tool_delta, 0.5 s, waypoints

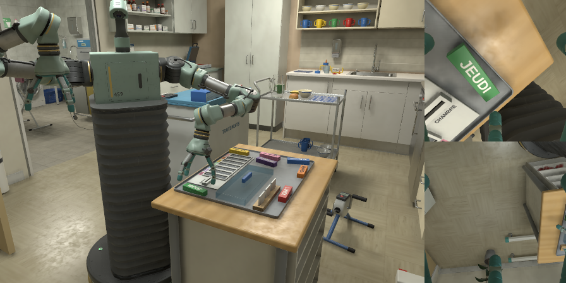R -489 192 967, 0 100 0, 93 0 37, 142, tips 0 -82 147, 71 41 147, -71 41 147. L -74 499 1086, -20 94 -27, -57 -33 -75, 138, tips 0 77 147, 67 -39 146, -66 -38 146. Base. Camera 584, 0 31 95, 100 0 0

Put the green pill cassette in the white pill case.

R500500500 L506504502497500500501t500500500i500500500m500500500 B500500500
